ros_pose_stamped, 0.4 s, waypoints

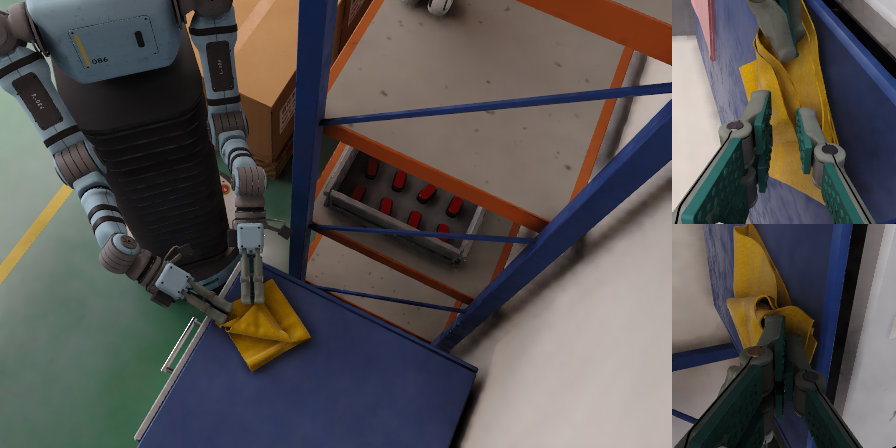R 653 57 1130, 61 67 -43, -29 -32 -90, 0. L 641 128 1142, 86 -23 -45, -44 11 -89, 17. Camera 1025 68 2367, -36 21 -91, 33 94 8
right_pose: {position: {x: 0.6534, y: 0.0568, z: 1.1297}, orientation: {x: -0.790, y: 0.305, z: -0.192, w: 0.497}}
right_gripper: {position: 0.0000}
left_pose: {position: {x: 0.6409, y: 0.1278, z: 1.1424}, orientation: {x: -0.519, y: 0.674, z: -0.418, w: 0.317}}
left_gripper: {position: 0.0172}

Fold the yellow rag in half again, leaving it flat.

right_pose: {position: {x: 0.6536, y: 0.0576, z: 1.1264}, orientation: {x: -0.791, y: 0.306, z: -0.189, w: 0.495}}
left_pose: {position: {x: 0.6693, y: 0.1183, z: 1.1413}, orientation: {x: -0.530, y: 0.680, z: -0.402, w: 0.308}}
